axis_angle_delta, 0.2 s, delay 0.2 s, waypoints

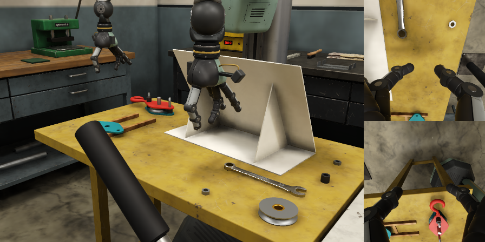R 461 -297 1003, 0 0 -100, -94 -33 0, 72, tips 0 -46 145, 23 103 129, 0 44 147, -23 102 129. L 450 464 1000, 0 0 -100, 95 32 0, 33, tips 0 26 145, 23 -102 129, 0 -25 147, -23 -99 132. Base. Camera 864 1139 1263, -44 -84 -32, -89 46 0

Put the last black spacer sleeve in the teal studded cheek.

right position: 0.0 0.0 0.0; thumb: 0.0 0.0 0.0; index: 0.0 0.0 0.0; ring: 0.0 0.0 0.0
left position: -3.2 8.4 0.8; rotation: 0.95 0.16 0.26 0.6; gripper: 3.3; thumb: 0.0 0.0 0.0; index: 0.0 -0.1 -0.1; middle: 0.0 0.0 0.0; ring: 0.0 -0.4 -0.3
base: 0.0 0.0 0.0
